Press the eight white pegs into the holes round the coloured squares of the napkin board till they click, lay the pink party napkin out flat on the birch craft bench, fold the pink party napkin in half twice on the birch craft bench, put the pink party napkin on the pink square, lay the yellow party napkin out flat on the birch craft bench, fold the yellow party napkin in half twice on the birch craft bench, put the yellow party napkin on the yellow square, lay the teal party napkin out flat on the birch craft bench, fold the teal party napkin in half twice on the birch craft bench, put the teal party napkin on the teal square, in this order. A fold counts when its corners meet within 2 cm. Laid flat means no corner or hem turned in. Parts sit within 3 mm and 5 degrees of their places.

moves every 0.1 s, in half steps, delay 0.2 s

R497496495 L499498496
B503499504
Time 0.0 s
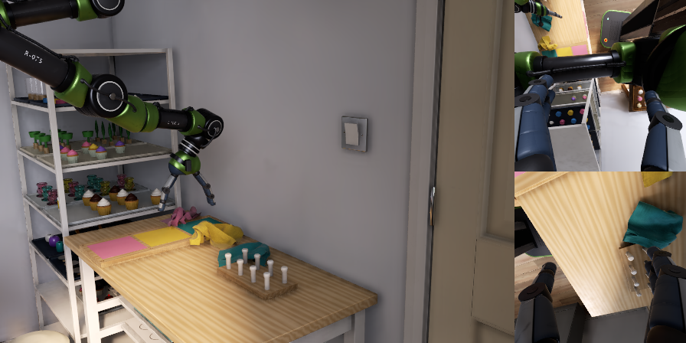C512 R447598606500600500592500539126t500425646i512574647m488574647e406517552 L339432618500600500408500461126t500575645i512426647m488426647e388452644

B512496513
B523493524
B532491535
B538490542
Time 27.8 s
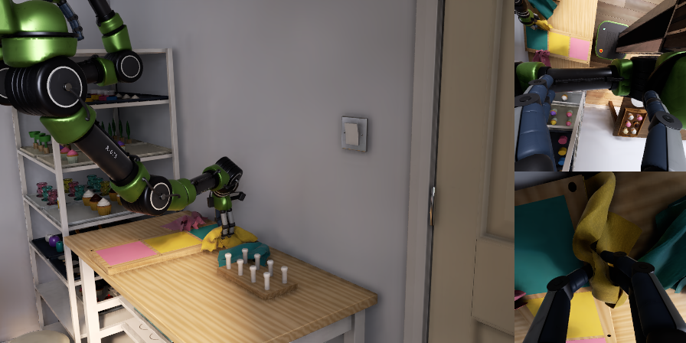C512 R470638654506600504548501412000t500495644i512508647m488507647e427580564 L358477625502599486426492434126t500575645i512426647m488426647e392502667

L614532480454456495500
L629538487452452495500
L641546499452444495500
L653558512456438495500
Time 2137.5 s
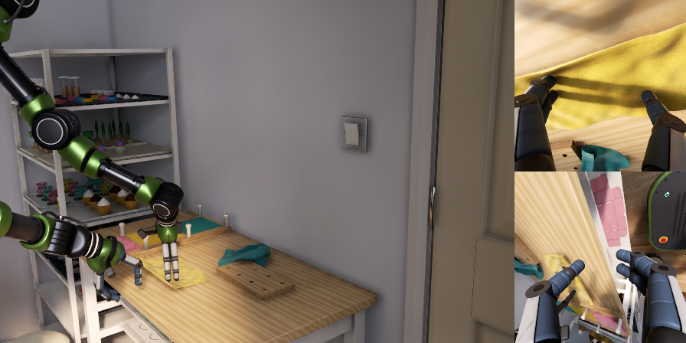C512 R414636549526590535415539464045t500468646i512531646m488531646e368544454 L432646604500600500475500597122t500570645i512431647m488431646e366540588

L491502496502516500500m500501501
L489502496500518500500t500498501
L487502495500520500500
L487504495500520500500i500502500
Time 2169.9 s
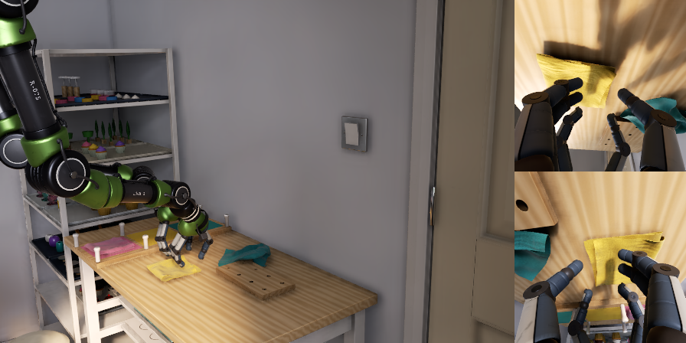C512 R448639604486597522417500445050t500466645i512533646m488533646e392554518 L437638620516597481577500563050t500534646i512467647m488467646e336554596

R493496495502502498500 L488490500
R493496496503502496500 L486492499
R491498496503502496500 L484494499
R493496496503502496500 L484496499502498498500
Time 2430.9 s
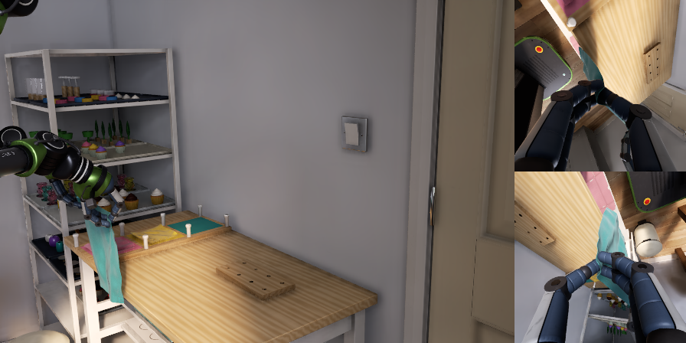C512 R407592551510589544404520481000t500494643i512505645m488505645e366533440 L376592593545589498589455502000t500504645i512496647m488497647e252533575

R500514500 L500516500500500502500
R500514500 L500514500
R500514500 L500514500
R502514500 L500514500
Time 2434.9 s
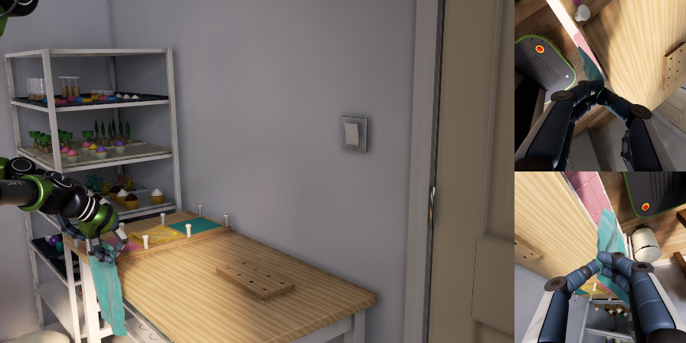C512 R407615551507590543403517480000t500494643i512505645m488505645e364537446 L376615592543590495590457502000t500504645i512496647m488497647e259538575

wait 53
R502504500 L500504502
R504508503 L502508502
R504512503 L504512503500500502500
R503512505 L504514503
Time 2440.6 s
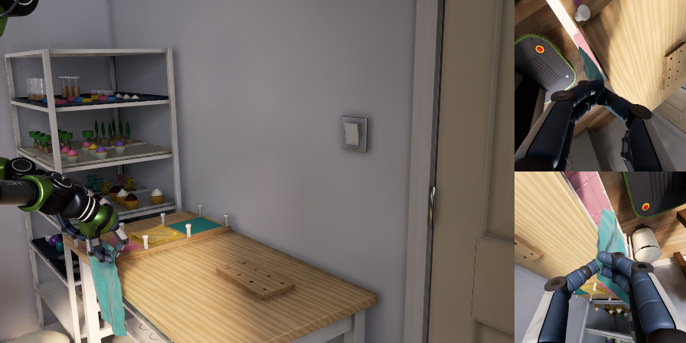C512 R407615551507590543403517480000t500494643i512505645m488505645e364537446 L376615592543590496590457502000t500504645i512496647m488497647e259538575

R504514503 L504514503
R505514503498500500500 L504514503
R505514503 L504514503
R505514503 L504514503
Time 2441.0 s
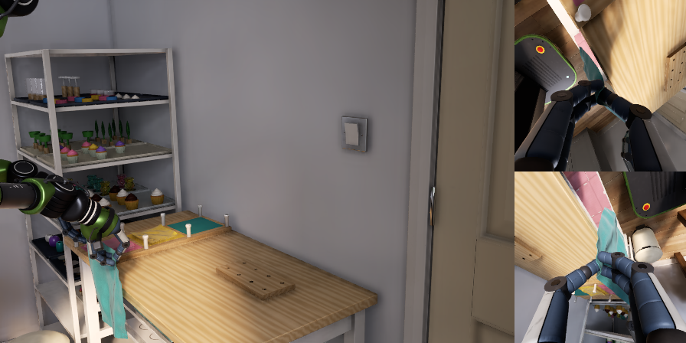C512 R407617551507590543403517480000t500494643i512505645m488505645e364538447 L376617593542590495591458502000t500504645i512496647m488497647e261539575

R505514503 L505514503
R505514503 L505514503498502502500
R504514503500500502500 L504514503
R504512503 L504514503
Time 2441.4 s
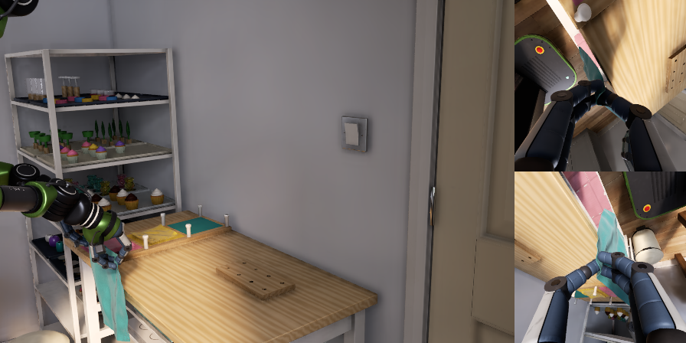C512 R408620552507590542404517480000t500494643i512505645m488505645e363539449 L377620593542590495591458502000t500504645i512496647m488497647e262540575

R505512503 L504514503
R505512503 L505514503
R505514503 L505512503
R505514503498498500500 L505512505500500502500
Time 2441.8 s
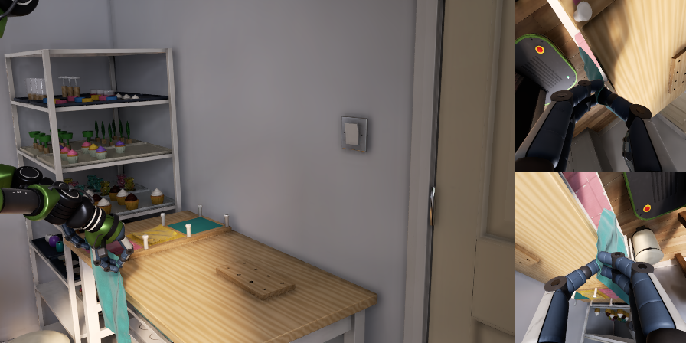C512 R409622552507591542403516480000t500494643i512505645m488505645e362540451 L378622594542591494591458502000t500504645i512496647m488497647e264541574

R505514503 L505512505
R505514505 L505512505
R505514505 L505512505
R505512505500500502500 L507512505
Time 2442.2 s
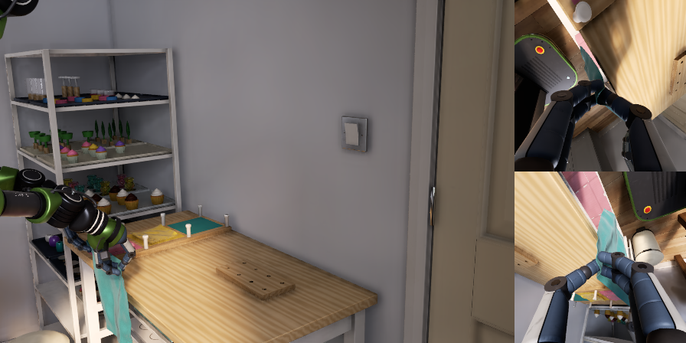C512 R410624553506591541404516479000t500494643i512505645m488505645e361541453 L379624594541591494591459502000t500504645i512496647m488497647e266542574

R505512505 L507512505
R507512505 L507512505498500502500
R507512505 L507512505
R507512505498500502500 L507510504
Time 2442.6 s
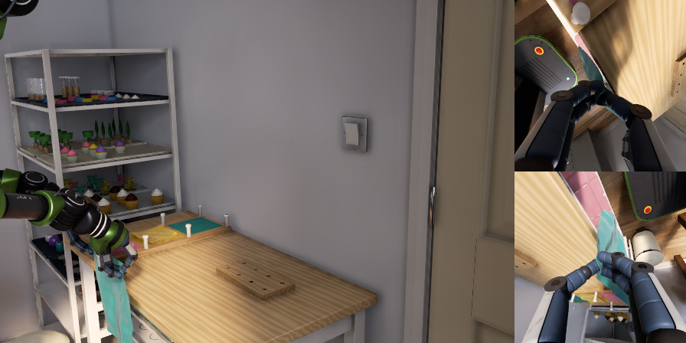C512 R411627554506591541403515479000t500494643i512505645m488505645e360542455 L380626595541591494591459502000t500504645i512496647m488497647e268543574

R507512504 L507510504500502502500
R507512505 L507510505
R507510505 L507510505
R509510506500498502500 L507510507498500502500
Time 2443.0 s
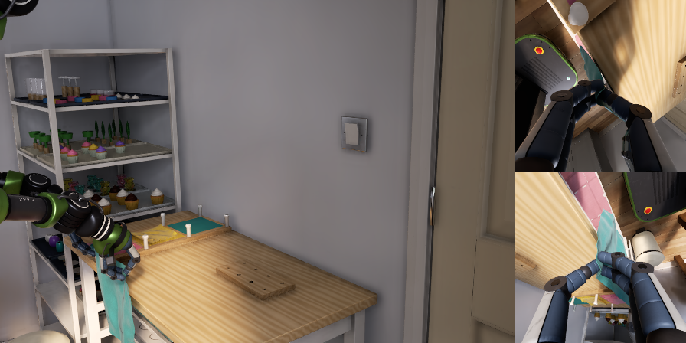C512 R412629555505591540403514479000t500494643i512505645m488505645e360543457 L381628596540591493592460502000t500504645i512496647m488497647e270544573

R509510506 L507510505
R509510506 L509512508
R509510506 L509510506500500502500
R509510506498500502500 L509510506
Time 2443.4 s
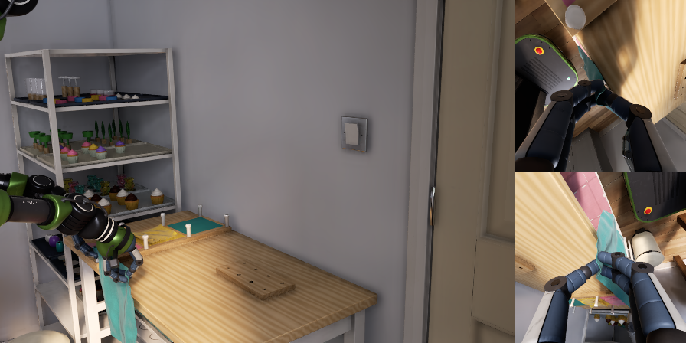C512 R413630556504592540403514478000t500494643i512505645m488505645e359544460 L382630597539592492592461502000t500504645i512496647m488497647e273546573

R509510506 L509510506500500502500
R509508506 L509510506
R509508506500500502500 L511508506498502502500
R509508506 L511508506
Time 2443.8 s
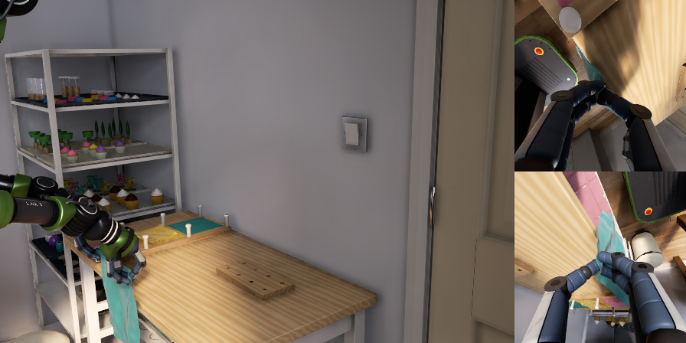C512 R415632557503592539403513478000t500494643i512505645m488505645e359545463 L384632598538592492592462502000t500504645i512496647m488497647e275547574

R509508506500500502500 L509508506
R509508508498498502500 L509508506500500502500
R511508508 L509506508500500502500
R511506508 L511506508
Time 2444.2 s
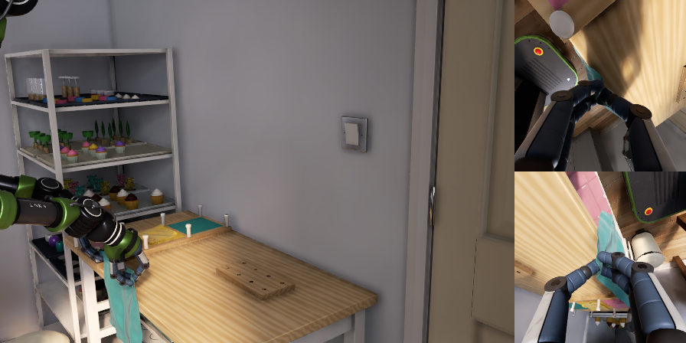C512 R416634558502592539403512478000t500494643i512505645m488505645e359547465 L385633599538592491593462501000t500504645i512496647m488497647e278548574

R511506506500500502500 L509506508498500502500
R511506506500500502500 L509508506497502504500
R511506508497500504500 L509506508
R511506508 L511506508
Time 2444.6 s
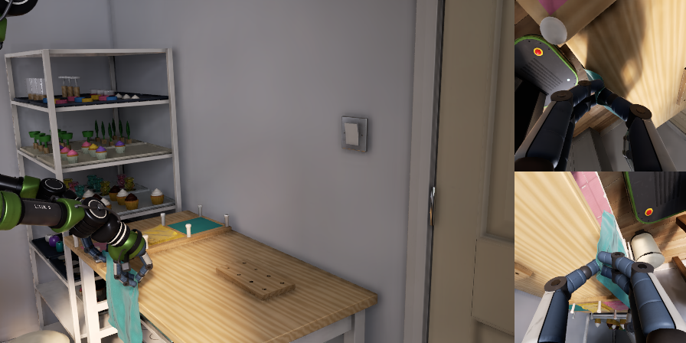C512 R418635559501592538403511477000t500494643i512505645m488505645e359548468 L387635600537592490593463502000t500504645i512496647m488497647e280549574

R511506508497498504500 L511506508497500504500
R511506508 L511506508
R511504508 L511506508
R511504508498498502500 L511504508500502502500
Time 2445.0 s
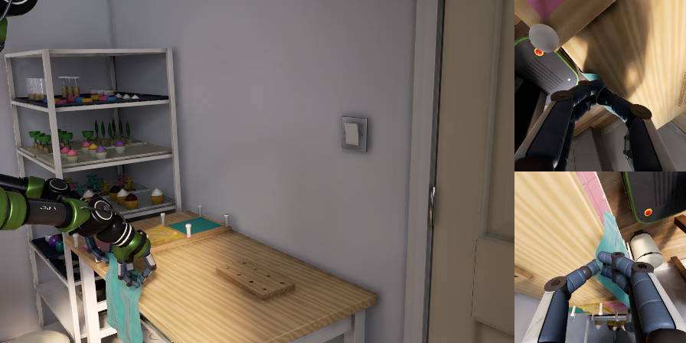C512 R420636560499593537403509476000t500494643i512505645m488505645e359549471 L389636601535593488594465501000t500504645i512496647m488497647e283550575

R511504506 L511504508497502504500
R511504506497500504500 L511504508
R511504508 L513504509
R511504508497500504500 L513504509500502502500
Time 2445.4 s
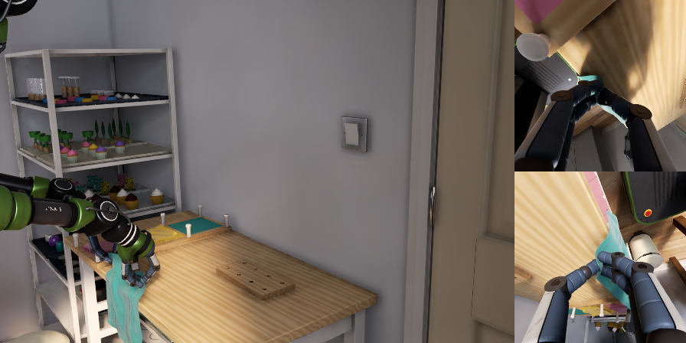C512 R422637562498593536403507475000t500494643i512505645m488505645e360550473 L391637603533593487594467501000t500504645i512496647m488497647e286551576

R511504508 L511504508497502504500
R511504508498498502500 L511504508
R511504508500498502500 L511504508
R513504509500498502500 L511506508500500502500
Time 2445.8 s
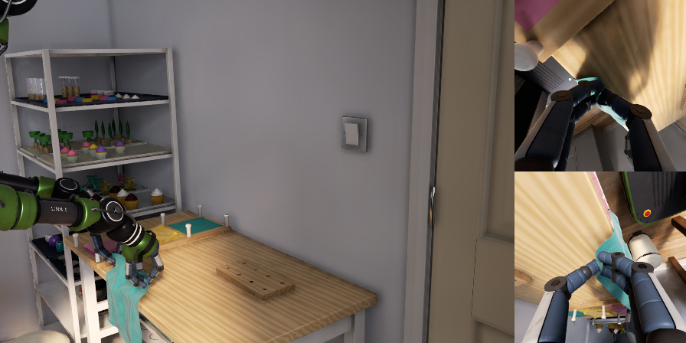C512 R423638563496594535403505475000t500494643i512505645m488505645e361551476 L393637604532594486595468501000t500504645i512496647m488497647e289552577

R513504509499498504500 L511506508499500504500
R513502509 L513504509
R511502508498500502500 L513502509498502502500
R511502508498500502500 L511502508498502502500
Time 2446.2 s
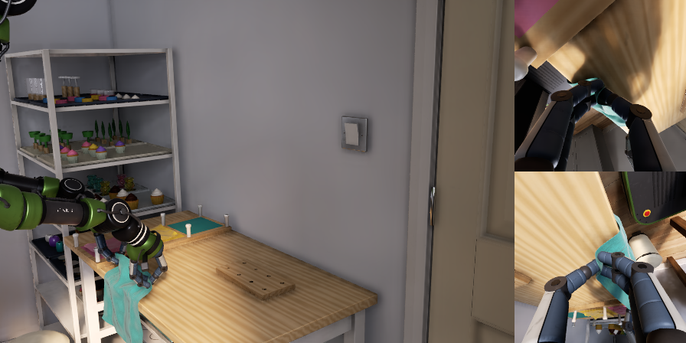C512 R425639565494594534403504474000t500494643i512505645m488505645e362552479 L395638606530594485595469501000t500504645i512496647m488497647e292553578

R511502506498500502500 L509502506
R511502506 L511502506500500502500
R511500506498498502500 L511502506500500502500
R511500508 L511502508
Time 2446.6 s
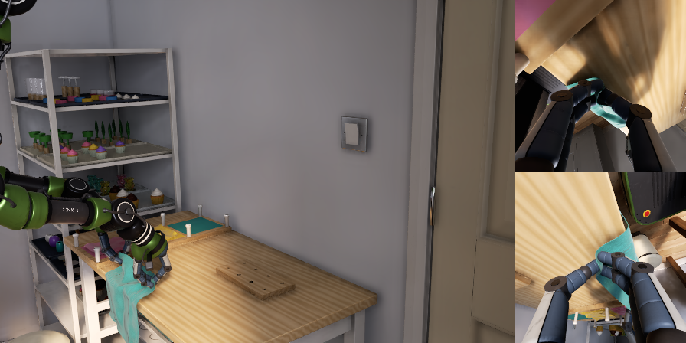C512 R427639566493594533403502474000t500494643i512505645m488505645e364553481 L396639607529594484595470500000t500504645i512496647m488497647e295554579

R511500508 L511502508498500502500
R511502506500500502500 L511502508
R511502506 L511502508
R511500506 L511502508500502502500
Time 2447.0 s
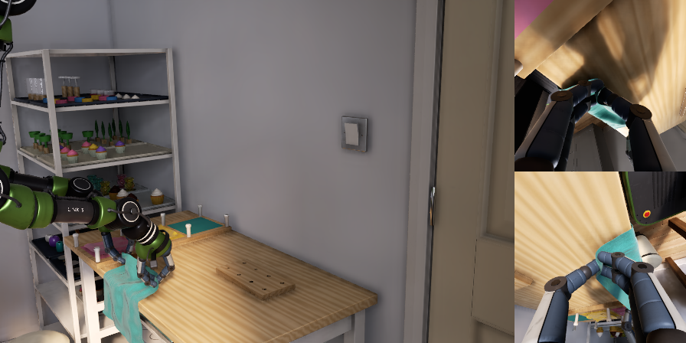C512 R429639567492594532404501473000t500494643i512505645m488505645e365553484 L398640609528594483596471500000t500504645i512496647m488497647e297554580

R511500508 L511500508
R511500508 L511500508
R513500509498500502500 L510500510
R513500509 L510500510
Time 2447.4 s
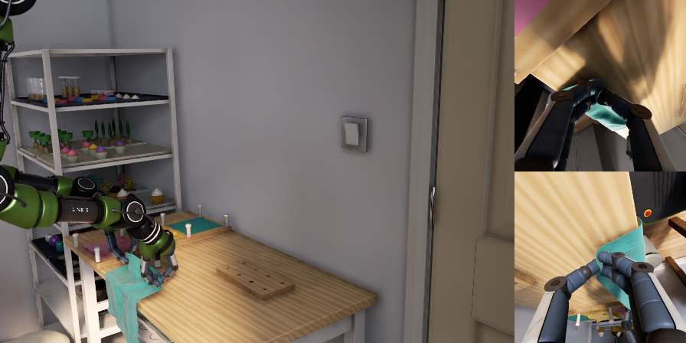C512 R431640569492594532404501473000t500494643i512505645m488505645e367554486 L400640610527595483596472500000t500504645i512496647m488497647e300555582

R513498509 L511500508498500502500
R511500506 L511498508
R511500506 L511498508
R511500508500498502500 L511500508
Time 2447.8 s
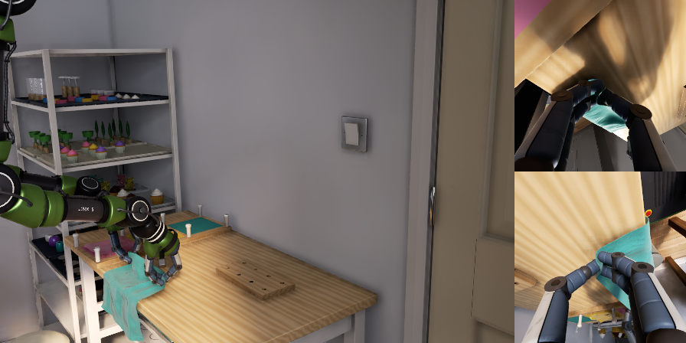C512 R434640570491595531404500473000t500494643i512505645m488505645e368555488 L402640612527595482596473500000t500504645i512496647m488497647e302555583

R511500508 L511500508
R511500508 L511498508500500502500
R509500508 L513498509
R511498508 L511500508
